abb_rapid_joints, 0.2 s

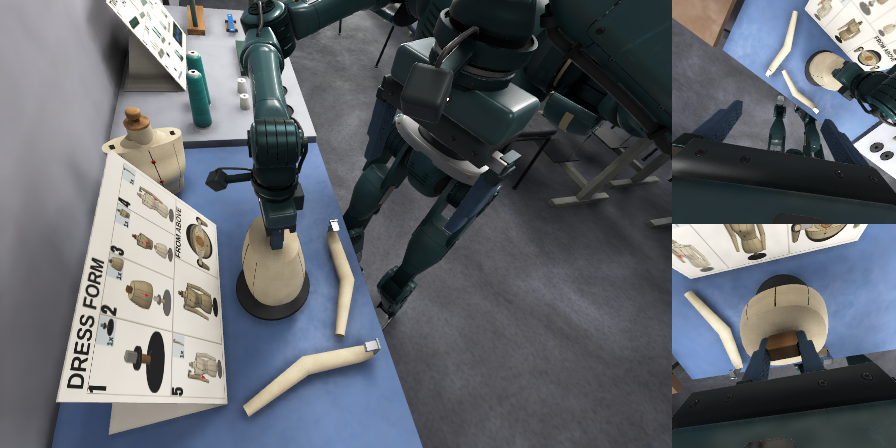R joints 72 9 -83 72 -108 89 -95, 498 0 213, 0 0 -100, -38 -93 0, 36. L joints 101 41 -75 98 -78 110 -119, 444 180 478, 0 0 -100, 0 -100 0, 110. Torso joints 471. Base. Camera 691 291 704, -48 -39 -78, -76 63 16
T_ROB_R: MoveAbsJ [72.2,8.9,-82.9,72.3,-107.9,88.8,-95.2], vmax, fine, tool0;
T_ROB_R: g_MoveTo 35.7;
T_ROB_L: MoveAbsJ [101.1,40.5,-75.5,98.2,-77.8,110.0,-119.0], vmax, fine, tool0;
T_ROB_L: g_MoveTo 110.0;
Set_torso [470.8];
Set_base [0.0,0.0,0.0];

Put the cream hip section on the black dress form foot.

T_ROB_R: MoveAbsJ [71.7,8.8,-83.3,72.1,-108.2,88.2,-95.3], vmax, fine, tool0;
T_ROB_R: g_MoveTo 61.7;
T_ROB_L: MoveAbsJ [101.2,40.5,-75.5,97.9,-77.9,110.1,-119.2], vmax, fine, tool0;
